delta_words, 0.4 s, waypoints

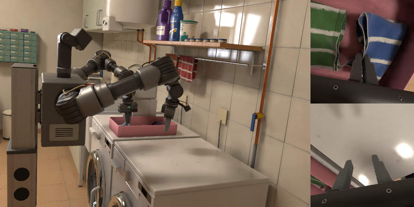R 95 394 1513, -8 97 22, -17 21 -96, 40. L -132 471 1817, 4 100 2, -93 5 -35, 4. Base. Camera 1375, 2 18 98, 100 -8 0

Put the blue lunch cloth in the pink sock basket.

R right 0 L right 3 down 3 away 1 tipright 1 close 4 B500500500
